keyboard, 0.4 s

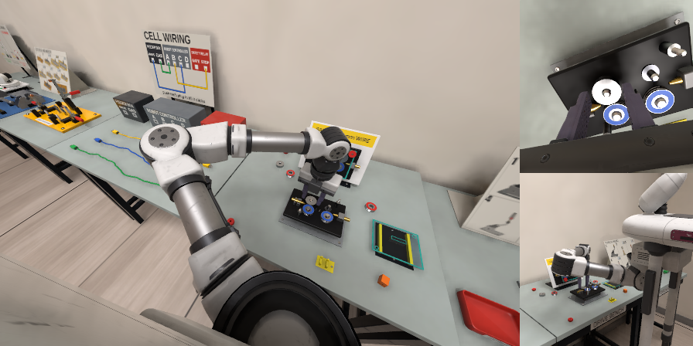R 174 477 340, 0 100 0, 84 1 -55, 41. Base. Camera 553, 0 72 69, 100 0 0

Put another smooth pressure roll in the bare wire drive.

> a47 r12 w38 z15
